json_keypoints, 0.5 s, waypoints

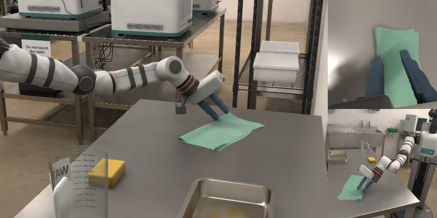R 707 -283 21, 62 -30 -72, 42 -65 63, 31. Camera -110 -1406 523, 46 82 -33, 87 -49 0
{"arm": {"points": [632.1, -246.5, 108.1, 695.7, -266.0, 5.0, 717.5, -299.4, 37.7]}}

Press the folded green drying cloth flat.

{"arm": {"points": [624.5, -248.5, 134.2, 688.2, -267.9, 31.1, 710.0, -301.3, 63.8]}}
